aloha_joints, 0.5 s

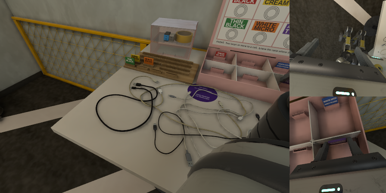R joints 88 137 -97 86 -102 43 22, 70 -796 43, 27 -59 -76, -91 -42 -1, 58. L joints 19 146 14 92 152 -115 14, 233 330 412, 0 0 -100, 0 -100 0, 110. Torso joints 236. Base. Head -40 42. Camera 104 -54 366, 57 -48 -67, -64 -77 0
[0.339, 2.553, 0.249, 1.603, 2.653, -2.007, 0.251, 1.00, 1.539, 2.384, -1.699, 1.503, -1.773, 0.748, 0.375, 0.52, 0.236, 0.000, 0.000, 0.000, -0.696, 0.733]

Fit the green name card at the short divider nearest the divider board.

[0.339, 2.552, 0.249, 1.603, 2.653, -2.007, 0.251, 1.00, 1.495, 2.393, -1.620, 1.516, -1.738, 0.798, 0.363, 0.52, 0.236, 0.000, 0.000, 0.000, -0.695, 0.732]
